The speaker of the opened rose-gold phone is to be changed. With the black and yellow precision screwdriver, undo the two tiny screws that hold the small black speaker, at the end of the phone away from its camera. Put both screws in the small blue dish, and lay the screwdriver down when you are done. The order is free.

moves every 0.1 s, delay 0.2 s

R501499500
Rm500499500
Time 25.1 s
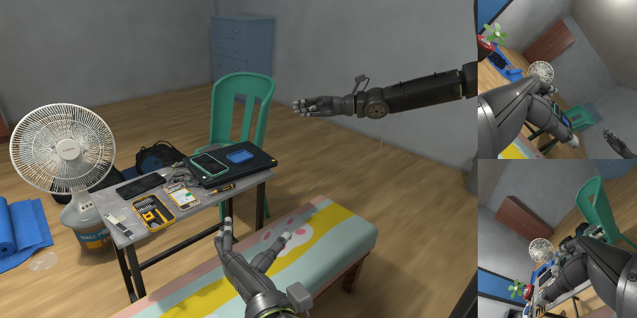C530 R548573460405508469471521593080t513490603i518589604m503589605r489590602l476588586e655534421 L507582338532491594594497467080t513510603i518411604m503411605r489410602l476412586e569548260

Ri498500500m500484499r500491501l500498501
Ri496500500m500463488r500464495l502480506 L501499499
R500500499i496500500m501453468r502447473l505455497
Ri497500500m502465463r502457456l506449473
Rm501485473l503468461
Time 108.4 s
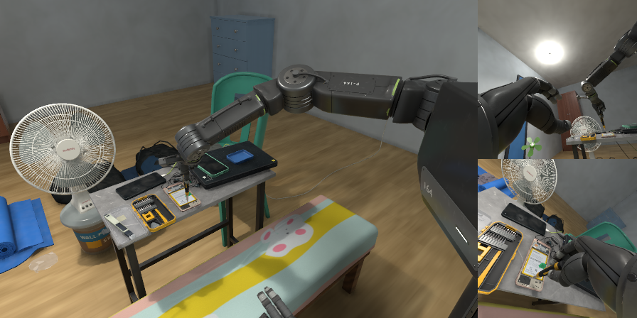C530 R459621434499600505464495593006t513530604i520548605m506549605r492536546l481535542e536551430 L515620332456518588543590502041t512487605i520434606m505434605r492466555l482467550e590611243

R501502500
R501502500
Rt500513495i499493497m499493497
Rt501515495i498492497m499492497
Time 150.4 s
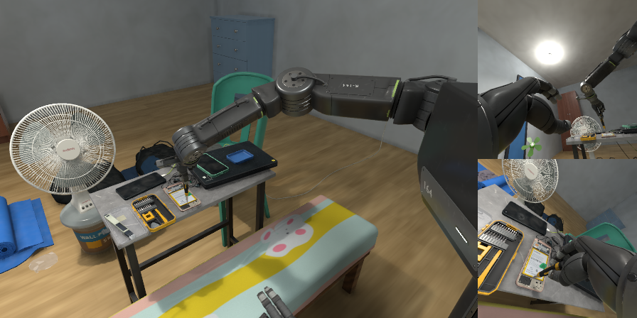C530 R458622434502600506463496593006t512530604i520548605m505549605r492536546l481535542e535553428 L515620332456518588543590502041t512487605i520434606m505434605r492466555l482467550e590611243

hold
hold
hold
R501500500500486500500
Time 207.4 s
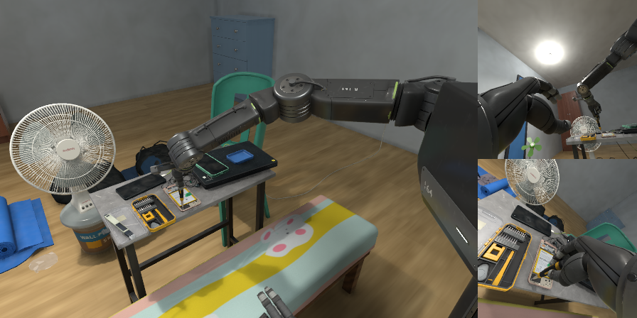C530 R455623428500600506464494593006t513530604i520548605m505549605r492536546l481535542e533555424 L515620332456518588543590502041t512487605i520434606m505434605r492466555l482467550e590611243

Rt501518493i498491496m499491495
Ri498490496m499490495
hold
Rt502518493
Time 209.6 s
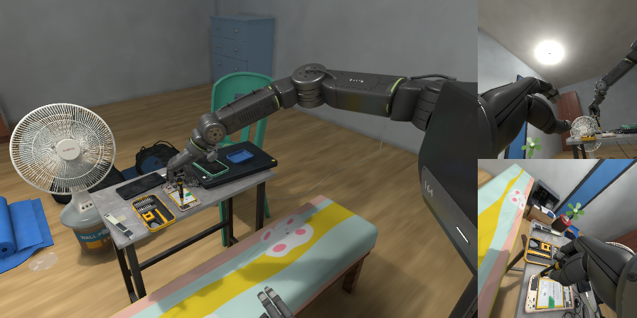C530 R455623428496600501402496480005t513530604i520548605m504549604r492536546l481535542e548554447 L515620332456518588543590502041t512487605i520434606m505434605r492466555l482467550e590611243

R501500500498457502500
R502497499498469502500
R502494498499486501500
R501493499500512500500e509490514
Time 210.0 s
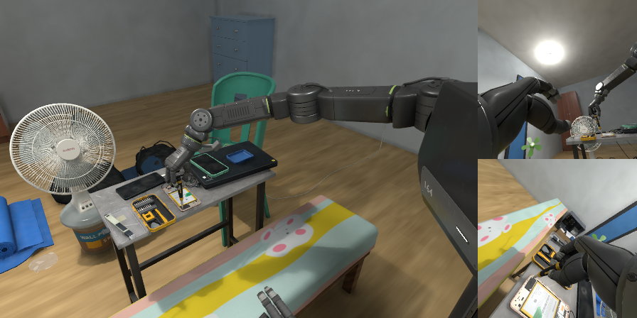C530 R455623429495600499428496431005t513530604i520548605m504549604r492536546l481535542e545564441 L515621332456518588543590502041t512487605i520434606m505434605r492466555l482467550e590611243

R501494500501535500500t500513496i499494498m501494498e520479531
R503497499500546500500t500514495i499493498e520472531
R504499497499548501500t500516494i498492497m500492497
R503500497498546502500t501518492i498490496m499490495
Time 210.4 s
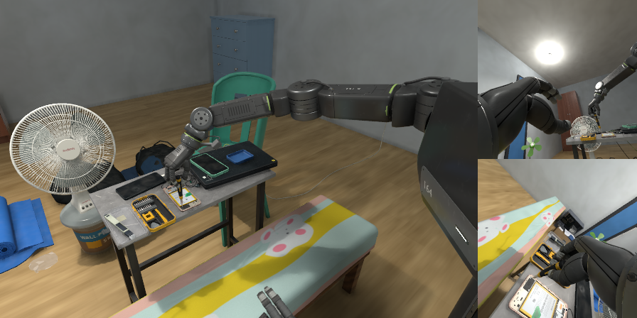C530 R455622429496600501418497443006t513530604i520548605m505549605r492536546l481535542e545562443 L515620332456518588543590502041t512487605i520434606m505434605r492466555l482467550e590611243

R502499497498546502500
R501499497499547501500
R500498498500551501500t502518493
R499497500500555502500
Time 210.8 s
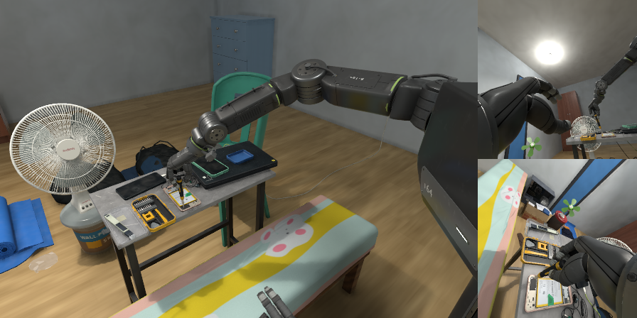C530 R456622428496600502400496494005t512531604i520548605m505549605r492536546l481535542e548551447 L515620332456518588543590502041t512487605i520434606m505434605r492466555l482467550e590611243

R499497500501558502500e477501470
R499498500501560501500
R500498499501560501500e469509453
R500499499501558500500
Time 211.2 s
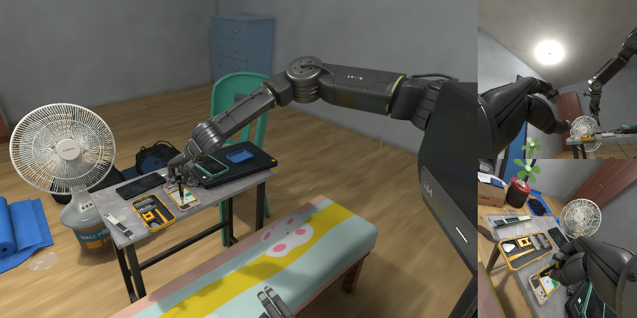C530 R455622428497600503411496545005t512531604i520548605m504549605r492536546l481535542e543548441 L515620332456518588543590502041t512487605i520434606m505434605r492466555l482467550e590611243

R502500498501543500500
R502500498501525499500
hold
Rt502512495i498493497m500493496
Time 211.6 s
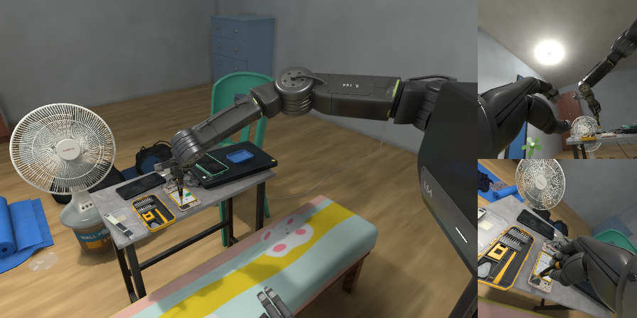C530 R455622428499600506459494591005t512531604i520548605m504549605r492536546l481535542e534552426 L515621332456518588543590502041t512487605i520434606m505434605r492466555l482467550e590611243

Rt502512496
hold
Rm501493497
hold
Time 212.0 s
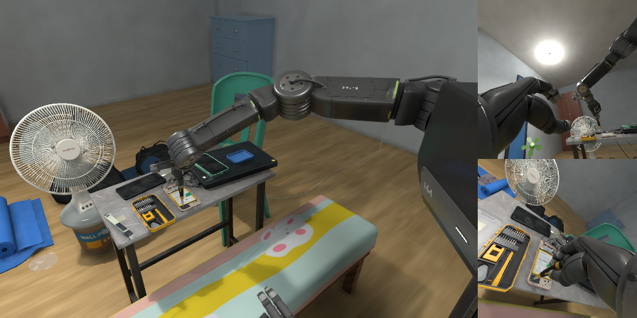C530 R455622428500600506464494593005t512530604i520548605m504549604r492536546l481535542e533553423 L515620332456518588543590502041t512487605i520434606m505434605r492466555l482467550e590611243

hold
hold
R501500498
R501500497
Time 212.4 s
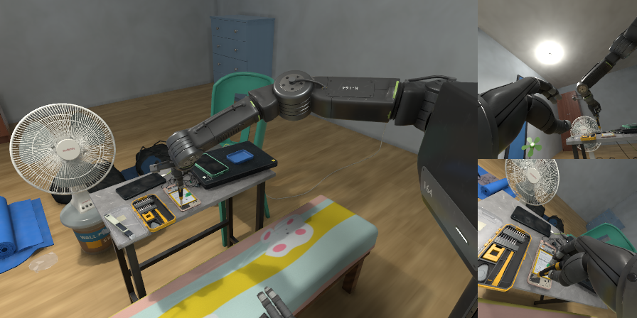C530 R455622428500600506464494593006t512530604i520547605m506549605r492536546l481535542e533553423 L515620332456518588543590502041t512487605i520434606m505434605r492466555l482467550e590611243

hold
R501500499
Rt503514495i498494498m499493497
hold
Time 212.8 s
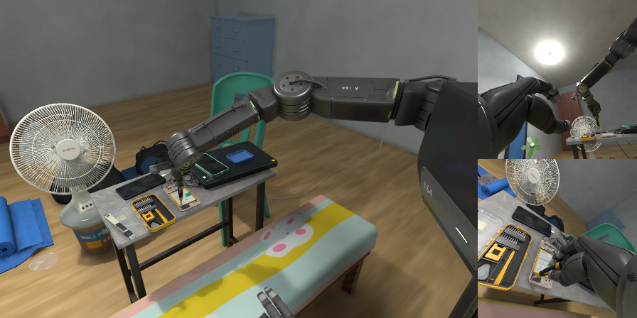C530 R455622427500600506464494593006t512530604i520547605m506549605r492536546l481535542e533553423 L515621332456518588543590502041t512487605i520434606m505434605r492466555l482467550e590611243

hold
hold
hold
hold
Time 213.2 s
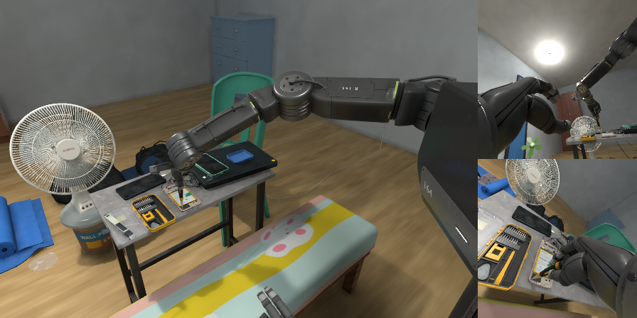C530 R455622427500600506464494593006t513530604i520548605m505549605r492536546l481535542e533554423 L515620332456518588543590502041t512487605i520434606m505434605r492466555l482467550e590611243

R502500501
R502501502
hold
R501502501
R501502501
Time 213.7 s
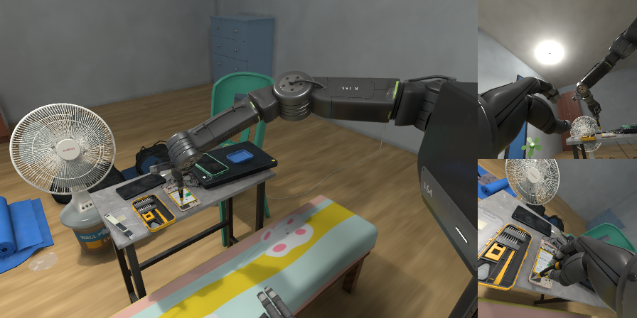C530 R455623428500600506464494593006t513530604i520548605m505549605r492536546l481535542e533554423 L515620332456518588543590502041t512487605i520434606m505434605r492466555l482467550e590611243

R501502500
Ri498492497
Rt502516494i498491496m500492496
Rt502518493i498490496m500491496
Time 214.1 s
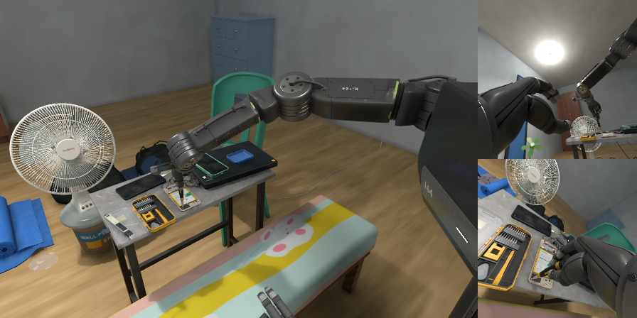C530 R455623428500600506464494593006t513530604i520548605m505549605r492536546l481535542e533554423 L515620332456518588543590502041t512487605i520434606m505434605r492466555l482467550e590611243

Rt502519492
hold
hold
hold
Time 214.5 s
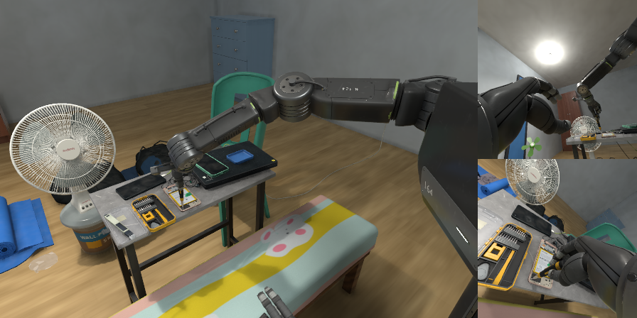C530 R455623428500600506464494593005t513530604i520548605m505549605r492536546l481535542e533554423 L515620332456518588543590502041t512487605i520434606m505434605r492466555l482467550e590611243

hold
hold
R501501501500486500500
R501501501500471500500
R502501501499460500500e517486537
